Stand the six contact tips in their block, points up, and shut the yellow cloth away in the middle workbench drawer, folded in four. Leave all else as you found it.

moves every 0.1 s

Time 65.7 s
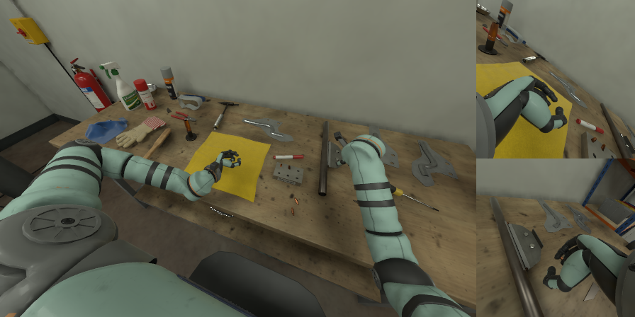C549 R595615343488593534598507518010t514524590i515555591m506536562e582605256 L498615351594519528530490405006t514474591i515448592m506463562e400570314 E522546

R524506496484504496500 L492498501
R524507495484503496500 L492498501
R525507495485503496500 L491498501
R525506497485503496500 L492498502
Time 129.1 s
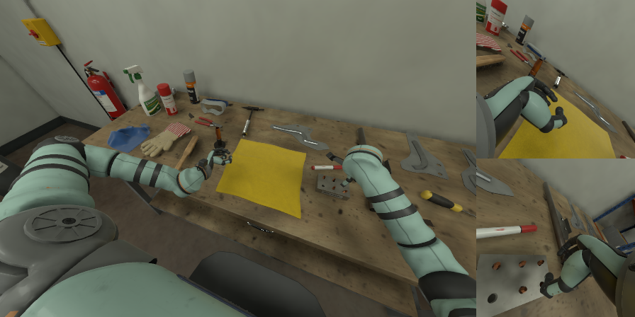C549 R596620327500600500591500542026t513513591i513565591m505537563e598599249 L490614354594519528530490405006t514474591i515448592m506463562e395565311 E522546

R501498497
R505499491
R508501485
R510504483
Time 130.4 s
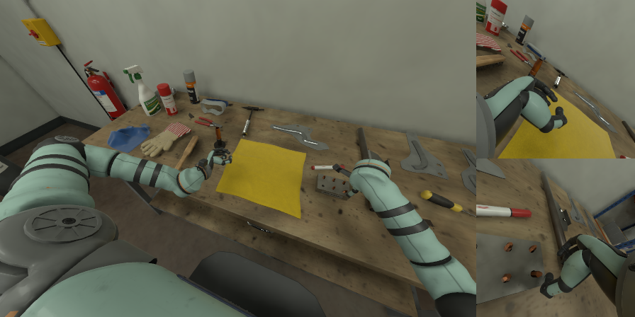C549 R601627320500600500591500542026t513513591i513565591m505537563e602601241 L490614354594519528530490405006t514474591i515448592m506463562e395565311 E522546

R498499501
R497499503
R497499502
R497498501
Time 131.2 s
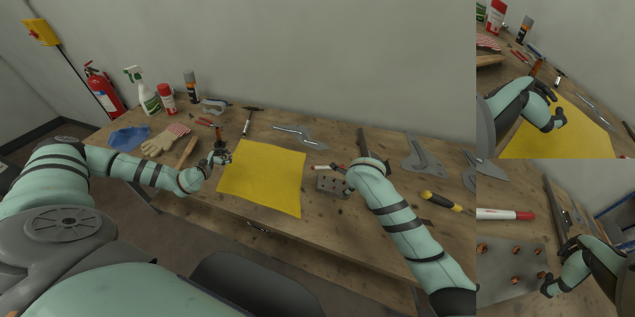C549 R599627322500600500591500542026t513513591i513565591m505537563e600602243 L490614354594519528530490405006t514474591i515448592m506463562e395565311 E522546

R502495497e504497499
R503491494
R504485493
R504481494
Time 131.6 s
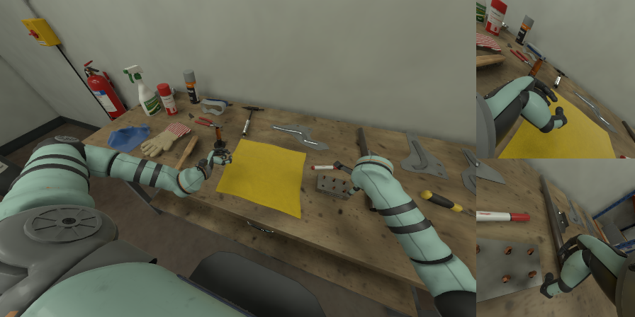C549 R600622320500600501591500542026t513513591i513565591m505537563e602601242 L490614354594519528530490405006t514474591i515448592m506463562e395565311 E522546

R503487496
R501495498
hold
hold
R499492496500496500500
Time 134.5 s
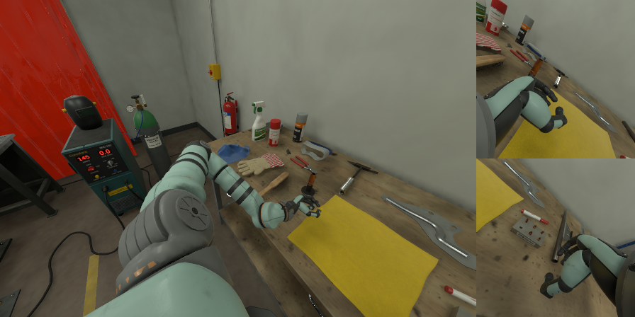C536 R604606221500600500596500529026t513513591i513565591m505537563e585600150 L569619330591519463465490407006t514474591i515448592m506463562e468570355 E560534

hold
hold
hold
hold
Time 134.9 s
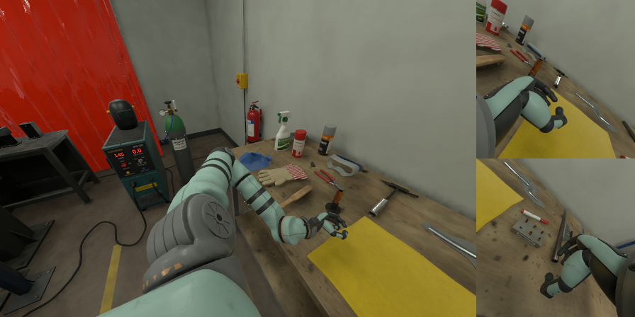C534 R603607210500600500598500519026t513513591i513565591m505537563e577601141 L578620322587519454455490411006t514474591i515448592m506463562e481571357 E566532

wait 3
L499498500499500500500
L500497500495498499500
L501495500490497498500
L502493501485495497500
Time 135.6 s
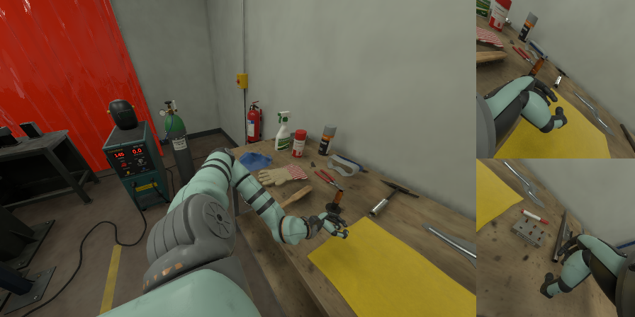C534 R603607210500600500598500519026t513513591i513565591m505537563e577601141 L579619322588514455457483411006t514474591i515448592m506463562e481572357 E566532

L503491502480493496500e502504499
L504490502475492494500e503505499
L504489503470490493500e501507498
L504488506464488492500e500508498
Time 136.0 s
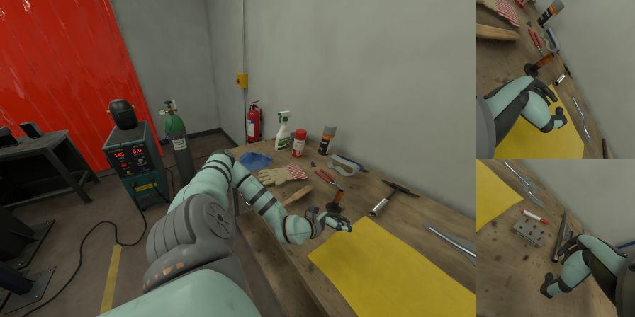C534 R603607210500600500598500519026t513513591i513565591m505537563e577601141 L581614323594491466466453419006t514474591i515448592m506463562e481573357 E566532

L503489507460486491500e500508498
L502490508457485490500e500510497
L501490509453484488500e499510497
L500493510449482487500e499511497
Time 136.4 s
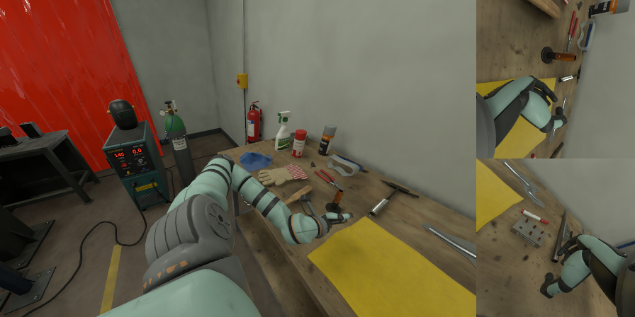C534 R603607210500600500598500519026t513513591i513565591m505537563e577601141 L583608327594465503470414458006t514474591i515448592m506463562e480577356 E566532

L499495510446481486500e499511496
L497497509444480485500e498511496
L495499507443478484500e498512496
L494501505442477483500e497512496
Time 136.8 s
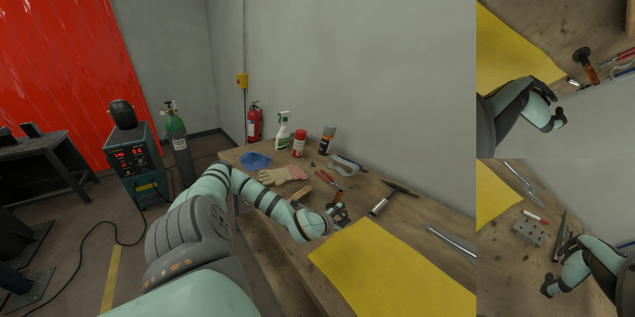C534 R603607210500600500598500519026t513513591i513565591m505537563e577601141 L582606334575474561452416524006t514474591i515448592m506463562e479582354 E566532

L494502502441477483500e496512495
L493503499440476483500e495512495
L493502496440475482500e495512495
L494500494442474482500e495512494
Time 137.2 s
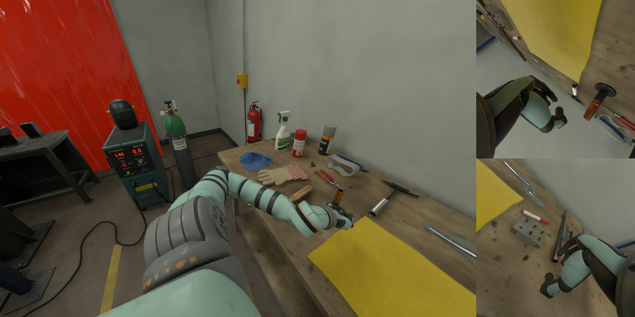C534 R603607210500600500598500519026t513513591i513565591m505537563e577601141 L578608336546530583420474554006t514474591i515448592m506463562e477588352 E566532

L495498492443474483500e495511494
L495496491444474484500e494510494
L495494491447475485500e493510495
L496492491450475485500e493509495
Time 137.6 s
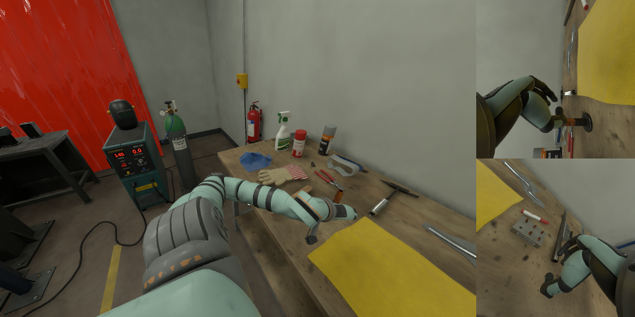C534 R603607210500600500598500519026t513513591i513565591m505537563e577601141 L575610333532581548405529514006t514474591i515448592m506463562e474592350 E566532

L497490493453475486500e494509494
L497488494456477487500e494509494
L497488496459479488500e493508495
L497488497463480490500e494507495
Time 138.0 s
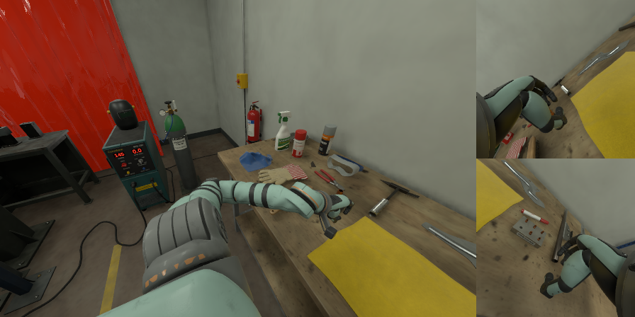C534 R603607210500600500598500519026t513513591i513565591m505537563e577601142 L574608330541591499418536456006t514474591i515448592m506463562e471596347 E566532

L497488498467482492500e495506495
L497488500471484492500e495505496
L497490501476486493500e496505497
L497492501481489495500e497504498
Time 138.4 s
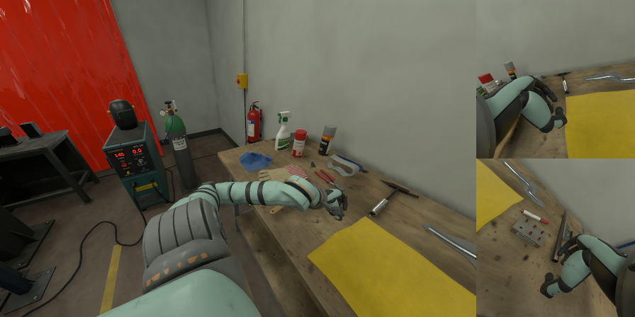C534 R603607210500600500598500519026t513513591i513565591m505537563e577601142 L573604328555578471437516424006t514474591i515448592m506463562e469598346 E566532

L497494500486492497500e498503498
L498495500490495498500e499502498
L499496500495497498500e499501499
Le500501500
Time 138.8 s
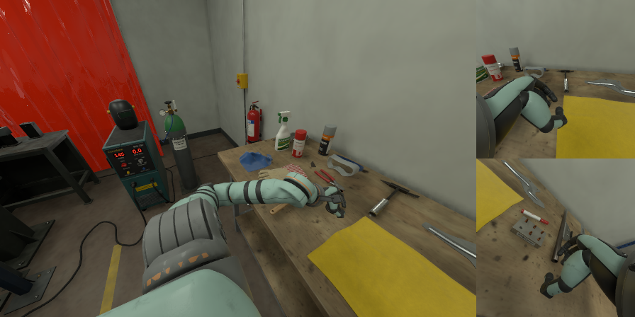C534 R603607210500600500598500519026t513513591i513565591m505537563e577601141 L572602328561571464444506417006t514474591i515448592m506463562e468599345 E566532

L499498499500500500500
hold
hold
L499499499
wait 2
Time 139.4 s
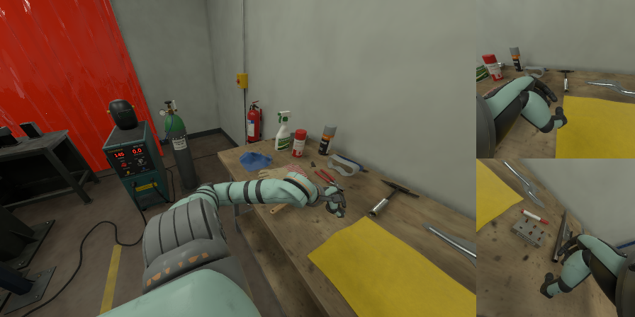C534 R603607210500600500598500519026t513513591i513565591m505537563e577601141 L572602328561571464444505417006t514474591i515448592m506463562e468599345 E566532

L498499500
hold
hold
hold
B500502500
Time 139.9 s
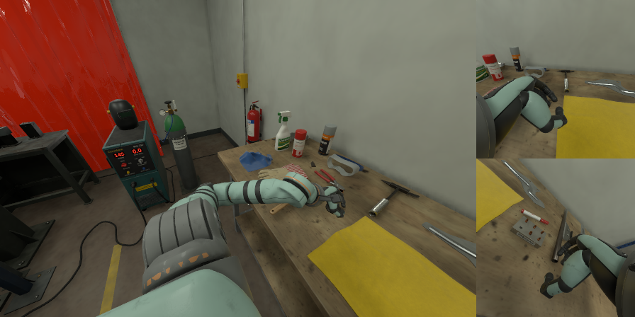C534 R603607210500600500598500519026t513513591i513565591m505537563e577601141 L572602328561571464444505417006t514474591i515448592m506463562e467599345 E566532

B500505500
B500510500
B500515500
B500520500
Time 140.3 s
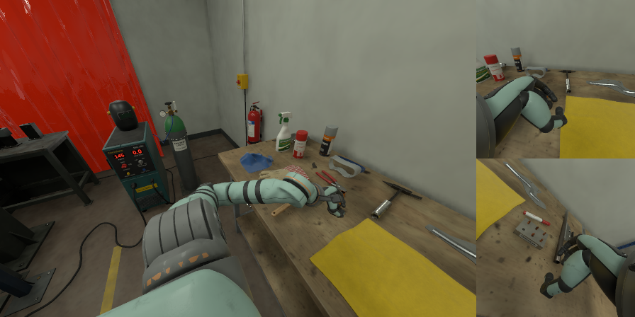C533 R602607211500600501598500519026t513513591i513565591m505537563e577601143 L572602328561571464444506417006t514474591i515448592m506463562e467599346 E566532

B500525500
B499530500
B499534500
B500538500
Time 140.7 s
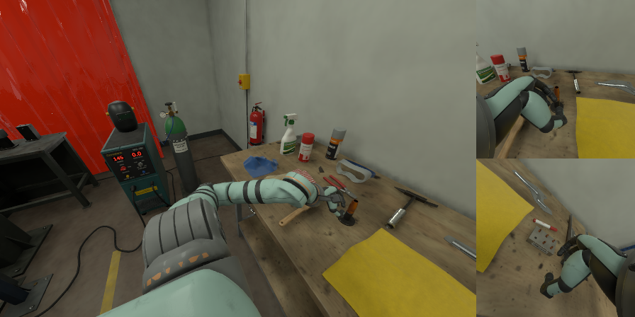C534 R603607211500600500598500519026t513513591i513565591m505537563e577601142 L572602328561571464444506417006t514474591i515448592m506463562e467599345 E566532

B500542500
B499547501
B499551501
B500554500
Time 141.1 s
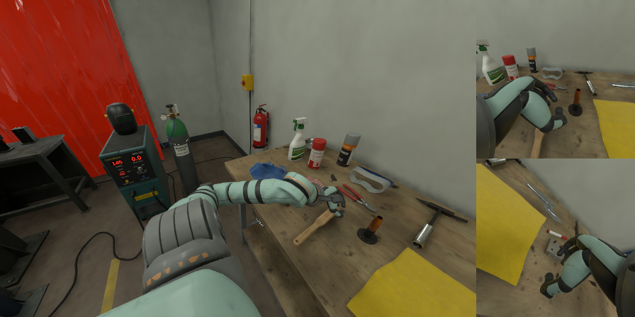C534 R602607211500600501598500519026t513513591i513565591m505537563e577601142 L572602328561571464444506417006t514474591i515448592m506463562e467599346 E566532

B500557500
B499560500
B499563500
B499565500
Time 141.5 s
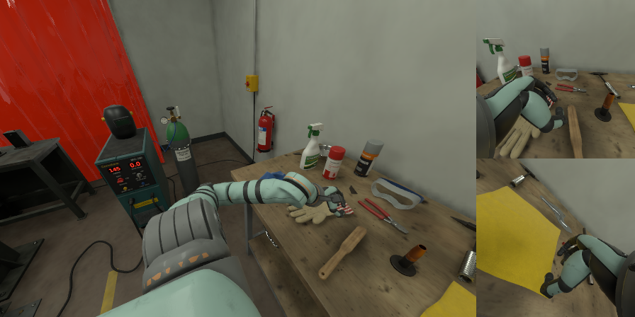C534 R603607210500600500598500519026t513513591i513565591m505537563e577601142 L572602328561571464444506417006t514474591i515448592m506463562e467599345 E566532

B499567500
B499569500
B499570501
B500571501
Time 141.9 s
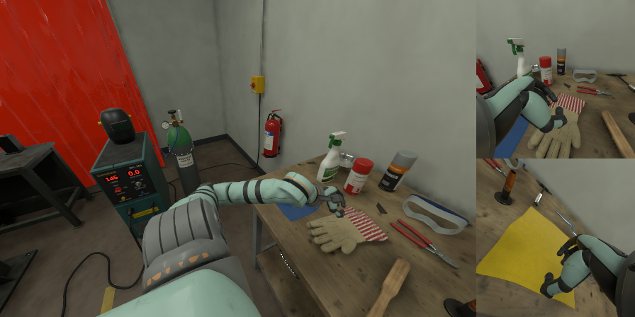C534 R603607210500600500598500519026t513513591i513565591m505537563e577601142 L572602328561571464444505417006t514474591i515448592m506463562e467599345 E566532

B500572500
B499573500
B499573500
B499572500
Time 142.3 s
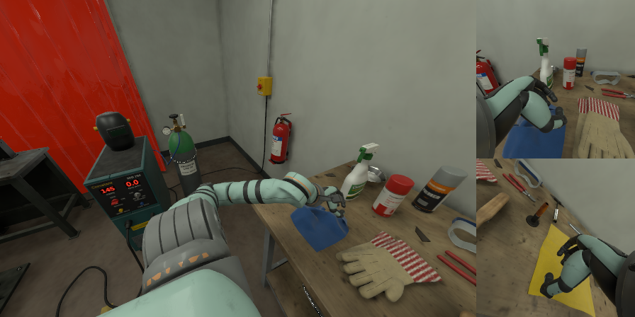C534 R603607210500600500598500519026t513513591i513565591m505537563e577601142 L572602328561571464444505417006t514474591i515448592m506463562e467599345 E566532

B499571500
B499571500
B499569501
B499567501
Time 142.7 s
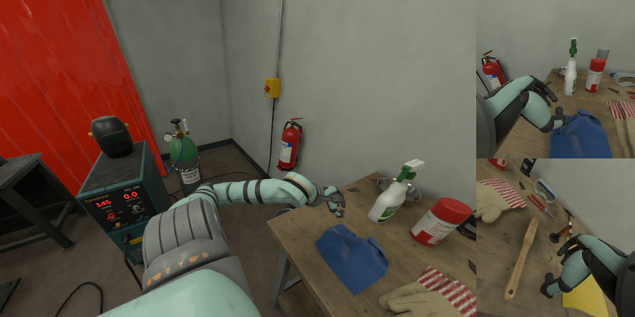C534 R603607210500600500598500519026t513513591i513565591m505537563e578601141 L572602328561571464444505417006t514474591i515448592m506463562e468599345 E566532

B500565500
B500563500
B499560500
L500498498 B499557500
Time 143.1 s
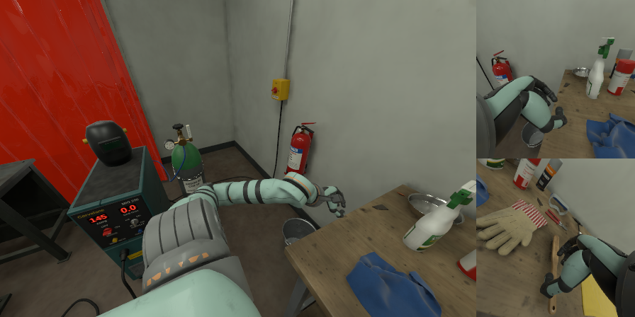C534 R603607210500600500598500519026t513513591i513565591m505537563e577601141 L572602328561571464444505417006t514474591i515448592m506463562e467599344 E566532

B500554500
B500550500
B499546500
B499543500
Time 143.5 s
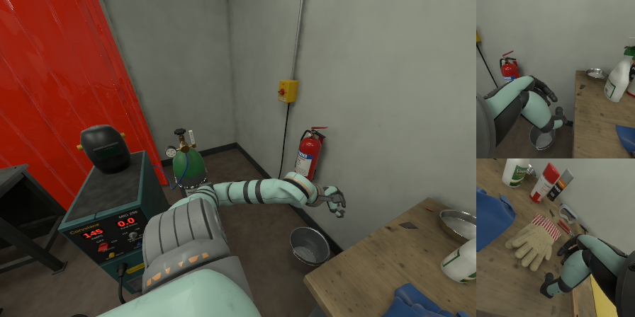C534 R603606210500600500598500519026t513513591i513565591m505537563e578601141 L572602328561571464444505417006t514474591i515448592m506463562e468599344 E566532

B500539500
B500534501
B499530501
B499525500
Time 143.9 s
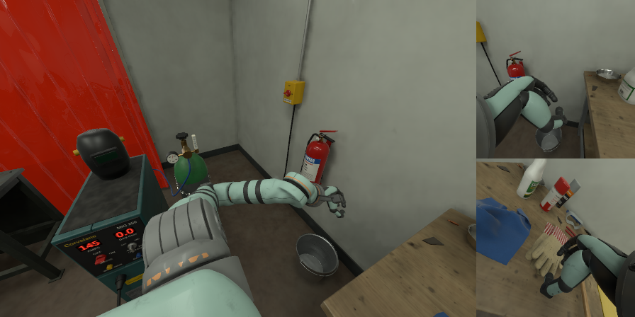C534 R603606210500600500598500519026t513513591i513565591m505537563e578601141 L572602327561571464444505417006t514474591i515448592m506463562e468599344 E566532

B500520500
B500515500
B500510500
B500506500
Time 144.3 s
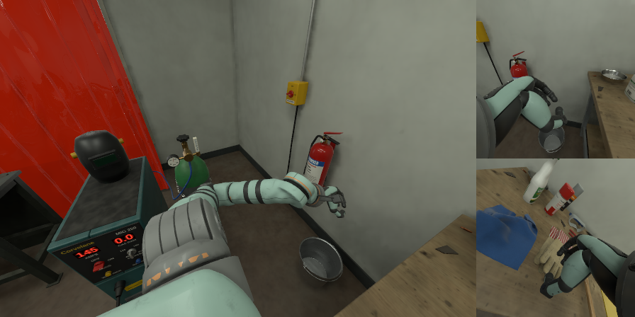C534 R603606210500600500598500519026t513513591i513565591m505537563e578601141 L572602327561571464444505417006t514474591i515448592m506463562e468599344 E566532

B500503498
B500504493
B499508486
B498513479
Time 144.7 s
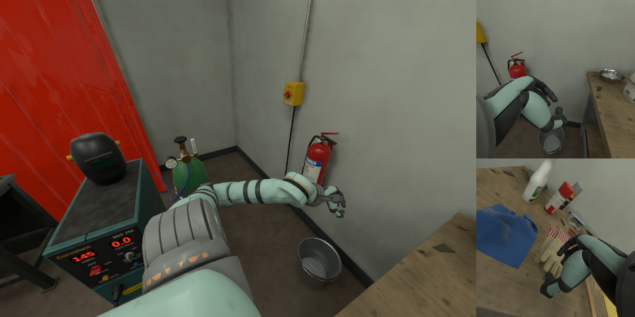C533 R602607211499600501598500519026t513513591i513565591m505537563e577601142 L572602328561571464444506417006t514474591i515448592m506463562e467599346 E566532

B498517472
B498521464
B497526458
B497530452
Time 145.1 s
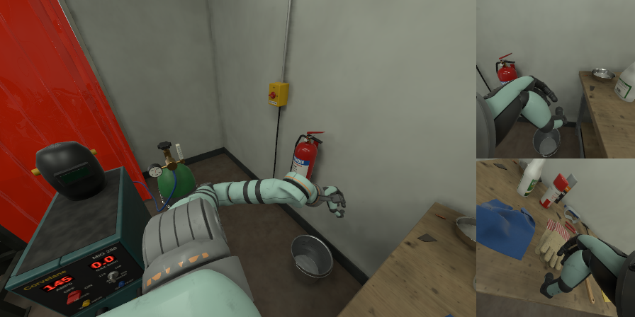C534 R603607210500600500598500519026t513513591i513565591m505537563e577601142 L572602328561571464444506417006t514474591i515448592m506463562e467599345 E566532

B497533446
B497536441
B497539436
B497542432
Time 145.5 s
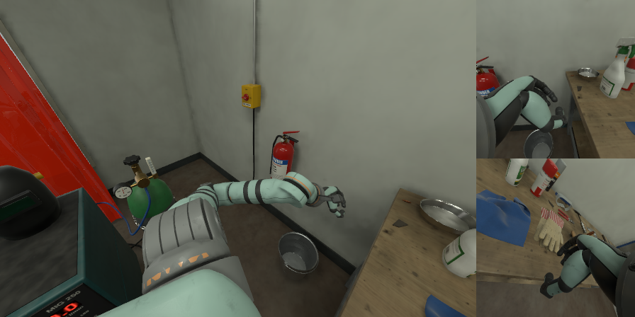C534 R603607211500600501598500519026t513513591i513565591m505537563e577601142 L572602328561571464444506417006t514474591i515448592m506463562e468599345 E566532

B497544428
B497546425
B497548422
B497549420
